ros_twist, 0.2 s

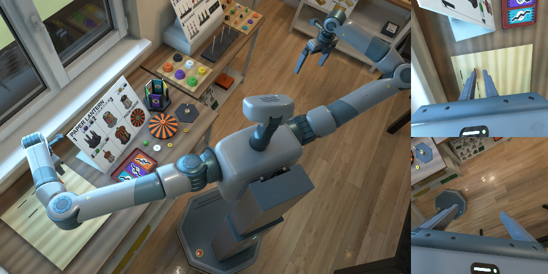R 360 -482 476, 0 0 -100, 0 -100 0, 128. L 428 728 172, -2 -3 -100, -85 -52 3, 22. Base. Camera -291 456 1490, 42 -28 -87, -41 -91 9

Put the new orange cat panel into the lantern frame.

right_twist: {linear: {x: 0.000, y: 0.000, z: 0.000}, angular: {x: 0.00, y: 0.00, z: 0.00}}
right_gripper: {position: 0.128}
left_twist: {linear: {x: 0.000, y: 0.103, z: -0.054}, angular: {x: 0.04, y: -0.06, z: -0.01}}
left_gripper: {position: 0.022}
cmd_vel: {linear: {x: 0.000, y: 0.000}, angular: {z: 0.00}}
